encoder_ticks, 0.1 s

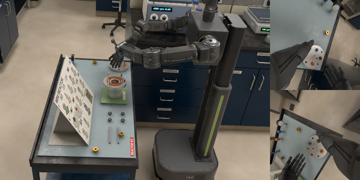R joints 8 58 -15 120 63 -58 137, 498 -230 139, 48 84 -27, 26 -43 -87, 23, tips 46 87 62, 23 120 82, 4 126 89, -15 121 82, -33 103 72. L joints 83 13 -103 76 108 -35 111, 532 -148 137, -25 -93 -27, -47 -12 88, 25, tips 46 -87 62, 23 -120 81, 4 -129 86, -15 -122 82, -33 -103 71. Torso joints 730. Base. Camera 595 1681 1146, -8 -82 -57, -100 4 8
2139,2710,1878,3411,2764,1382,3604,23,46,87,62,23,120,82,4,126,89,-15,121,82,-33,103,72,2992,2192,876,2915,3280,1646,3314,25,46,-87,62,23,-120,81,4,-129,86,-15,-122,82,-33,-103,71,730,0,0,2048

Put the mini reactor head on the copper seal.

2157,2737,1844,3411,2770,1409,3621,24,46,87,62,23,120,82,4,128,86,-15,121,82,-34,102,72,2992,2192,876,2914,3280,1646,3313,24,46,-87,62,23,-120,81,4,-128,86,-15,-121,82,-33,-103,71,730,0,0,2048
